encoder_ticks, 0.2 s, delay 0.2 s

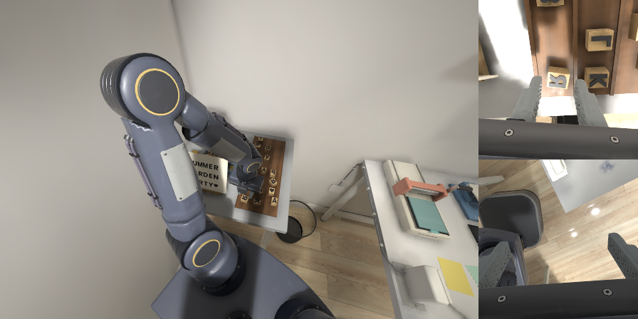R joints 33 -6 16 69 -19 110 -25, 296 -420 1234, 0 0 -100, 0 -100 0, 110. L joints -10 14 -8 135 -33 36 44, 303 212 864, 0 1 -100, 24 -97 -1, 36. Torso joints 476. Base. Head 36 52. Camera 32 44 1483, 50 36 -79, 59 -81 0
2423,1977,2230,2828,1836,3304,1768,110,1936,2212,1960,3585,1676,2457,2545,36,476,0,0,2048,2458,2639

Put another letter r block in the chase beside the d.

2423,1977,2230,2829,1836,3304,1768,110,1941,2234,1955,3602,1657,2422,2541,36,476,0,0,2048,2457,2639
